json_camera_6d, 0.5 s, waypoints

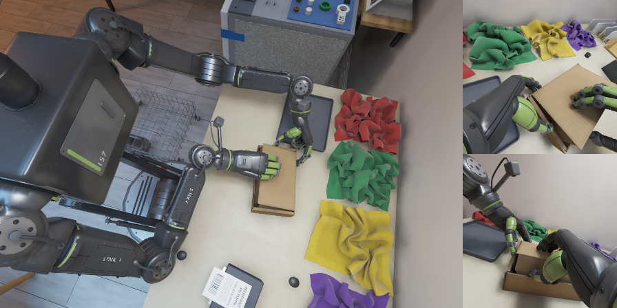R 111 19 764, 51 7 86, 85 13 -52, 47, tips 15 16 124, 21 74 125, 4 81 125, -12 85 122, -27 81 109. L 187 -1 810, -55 70 44, -81 -57 -11, 83, tips 14 1 124, 24 -96 125, 6 -96 125, -10 -41 66, -22 -39 60. Base. Camera 1615, -1 -37 -93
{"right": {"position": [0.111, 0.019, 0.764], "rotation": [0.148, -0.989, -0.006, 0.845, 0.130, -0.518], "gripper": 0.047, "thumb": [0.015, 0.016, 0.124], "index": [0.021, 0.074, 0.125], "middle": [0.004, 0.081, 0.125], "ring": [-0.012, 0.085, 0.122], "little": [-0.027, 0.081, 0.109]}, "left": {"position": [0.187, -0.001, 0.810], "rotation": [-0.177, 0.423, -0.889, -0.814, -0.571, -0.109], "gripper": 0.083, "thumb": [0.014, 0.001, 0.124], "index": [0.024, -0.096, 0.125], "middle": [0.006, -0.096, 0.125], "ring": [-0.010, -0.041, 0.066], "little": [-0.022, -0.039, 0.060]}, "base": [0.000, 0.000, 0.000]}

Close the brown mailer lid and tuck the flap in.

{"right": {"position": [0.108, 0.018, 0.776], "rotation": [0.129, -0.992, -0.003, 0.956, 0.125, -0.267], "gripper": 0.031, "thumb": [0.015, 0.022, 0.124], "index": [0.021, 0.074, 0.125], "middle": [0.004, 0.078, 0.125], "ring": [-0.012, 0.084, 0.122], "little": [-0.027, 0.080, 0.109]}, "left": {"position": [0.188, 0.000, 0.813], "rotation": [-0.183, 0.423, -0.888, -0.819, -0.565, -0.100], "gripper": 0.083, "thumb": [0.012, 0.002, 0.124], "index": [0.024, -0.096, 0.125], "middle": [0.007, -0.096, 0.125], "ring": [-0.010, -0.041, 0.066], "little": [-0.021, -0.039, 0.059]}, "base": [0.000, 0.000, 0.000]}
